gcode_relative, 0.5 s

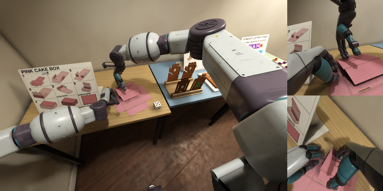R 739 -46 80, -49 -9 -87, 85 18 -49, 94, tips 21 1 154, 30 115 154, 6 115 154. L 709 26 28, 41 -37 -83, -91 -18 -37, 14, tips 22 -41 153, 30 -75 154, 6 -76 155. Base. Camera 148 -24 642, 62 -20 -76, -31 -95 0

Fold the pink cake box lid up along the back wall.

T1 G91 G1 X45.0 Y8.8 Z4.9 A0.0 B0.0 C0.0 S93.2
T2 G91 G1 X0.0 Y0.0 Z0.0 A0.0 B0.0 C0.0 S26.5
